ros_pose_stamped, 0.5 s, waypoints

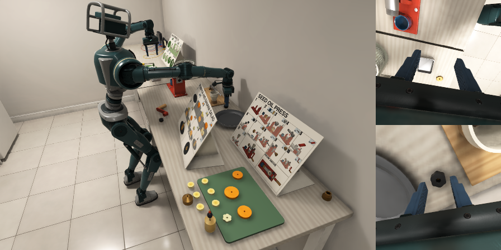R 614 -396 42, 0 0 -100, 51 86 0, 42. L 345 186 289, 0 0 -100, -98 20 0, 62. Base. Camera -256 -1481 785, 38 74 -55, 87 -49 -5
right_pose: {position: {x: 0.6139, y: -0.3958, z: 0.0417}, orientation: {x: -0.262, y: -0.965, z: 0.000, w: 0.000}}
right_gripper: {position: 0.0421}
left_pose: {position: {x: 0.3446, y: 0.1862, z: 0.2894}, orientation: {x: -0.633, y: 0.774, z: 0.000, w: 0.001}}
left_gripper: {position: 0.0619}
base: {forward: 0.0000, left: 0.0000, turn_left: 0.000}

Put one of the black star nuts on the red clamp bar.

right_pose: {position: {x: 0.6127, y: -0.3956, z: 0.0156}, orientation: {x: -0.262, y: -0.965, z: 0.000, w: 0.000}}
left_pose: {position: {x: 0.3447, y: 0.1863, z: 0.2893}, orientation: {x: -0.634, y: 0.774, z: 0.000, w: 0.001}}
